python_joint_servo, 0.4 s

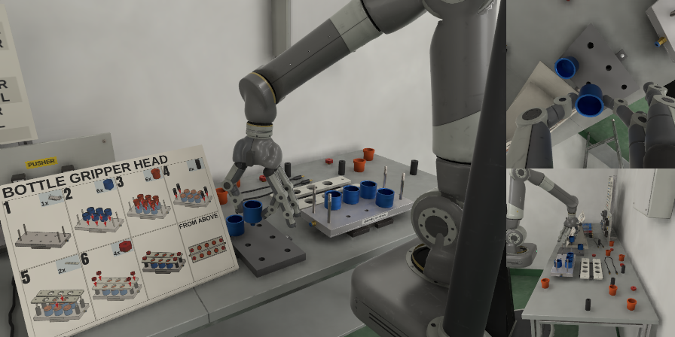R joints -4 1 23 121 -10 63 144, 421 211 119, 1 12 -99, -75 -65 -9, 39, tips 0 -33 175, 30 100 175, 0 29 178, -30 99 175. Torso joints 680. Base. Camera -268 625 524, 80 -48 -36, -53 -85 -4
arm.servo_j([-0.070, 0.021, 0.394, 2.118, -0.180, 1.105, 2.520])
arm.gripper.move(0.039)
arm.move_thumb(0.000, -0.033, 0.175)
arm.move_index(0.030, 0.100, 0.175)
arm.move_middle(0.000, 0.029, 0.178)
arm.move_ring(-0.030, 0.099, 0.175)
torso.move(0.680)
base.move(0.000, 0.000, 0.000)

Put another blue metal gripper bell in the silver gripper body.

arm.servo_j([0.005, -0.118, 0.302, 2.118, -0.195, 1.297, 2.283])
arm.gripper.move(0.024)
arm.move_thumb(0.000, -0.004, 0.165)
arm.move_index(0.030, 0.099, 0.175)
arm.move_middle(0.000, -0.014, 0.157)
